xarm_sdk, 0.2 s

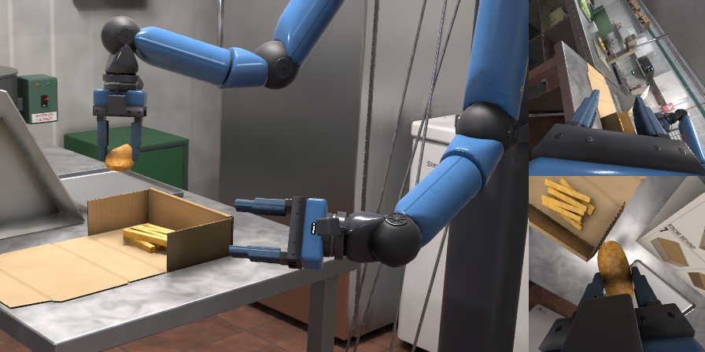R 595 -248 128, 6 11 -99, 88 -47 0, 51. L 573 235 120, 82 -58 0, -34 -48 81, 60. Base. Camera 1125 1331 512, -46 -85 -25, -89 46 4
right.set_servo_cartesian([595.3, -248.4, 128.1, -179.9, -7.1, 61.9])
right.set_gripper_position(460)
left.set_servo_cartesian([573.4, 234.7, 120.4, 90.2, -36.0, 54.5])
left.set_gripper_position(540)
base.move(0.0, 0.0, 0.0)

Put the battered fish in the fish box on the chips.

right.set_servo_cartesian([594.2, -197.9, 129.1, -179.9, -7.6, 72.0])
right.set_gripper_position(419)
left.set_servo_cartesian([573.5, 234.7, 120.3, 90.2, -36.0, 54.5])
